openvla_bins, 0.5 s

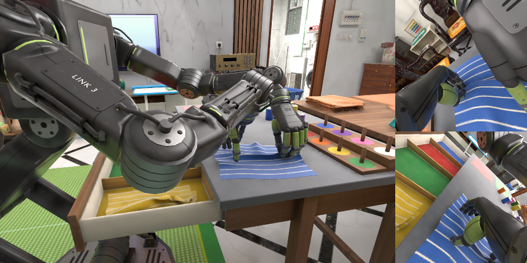R 97 56 661, 2 94 34, -19 -33 92, 70, tips 14 5 124, 21 90 125, 4 89 125, -13 91 122, -27 92 108. L 243 59 651, 3 94 33, -20 -32 93, 1, tips 16 -43 121, 20 -58 124, 4 -60 124, -12 -57 121, -28 -59 109. Base. Camera 1041, -2 -94 -33

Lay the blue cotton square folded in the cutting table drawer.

126 126 125 128 127 129 189 129 128 128 128 128 128 128 129 128 128 128 128 128 128 128 124 119 148 128 128 128 0 128 127 128 128 129 128 128 129 128 128 129 128 128 129 128 128 128 128
